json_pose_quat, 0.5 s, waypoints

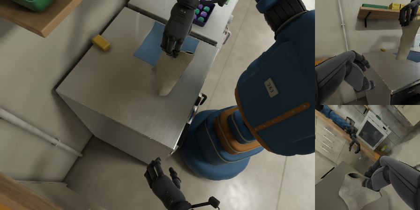R 467 -241 1123, 7 7 -99, 71 70 10, 0, tips 17 34 125, 24 52 125, 6 50 125, -13 48 121. L 592 79 943, -25 -62 -74, -66 67 -34, 42, tips 17 -18 124, 26 -76 124, 6 -76 124, -15 -76 121. Camera 694 107 1618, -21 -34 -92, -94 32 9
{"right": {"position": [0.467, -0.241, 1.123], "rotation": [0.020, 0.384, 0.922, 0.047], "gripper": 0.000, "thumb": [0.017, 0.034, 0.125], "index": [0.024, 0.052, 0.125], "middle": [0.006, 0.050, 0.125], "ring": [-0.013, 0.048, 0.121]}, "left": {"position": [0.592, 0.079, 0.943], "rotation": [0.234, 0.302, -0.883, 0.274], "gripper": 0.042, "thumb": [0.017, -0.018, 0.124], "index": [0.026, -0.076, 0.124], "middle": [0.006, -0.076, 0.124], "ring": [-0.015, -0.076, 0.121]}}

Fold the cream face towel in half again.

{"right": {"position": [0.488, -0.220, 1.101], "rotation": [0.021, 0.384, 0.922, 0.045], "thumb": [0.022, 0.071, 0.107], "index": [0.022, 0.029, 0.115], "middle": [0.006, 0.040, 0.119], "ring": [-0.013, 0.047, 0.121]}, "left": {"position": [0.591, 0.079, 0.943], "rotation": [0.235, 0.306, -0.881, 0.274]}}
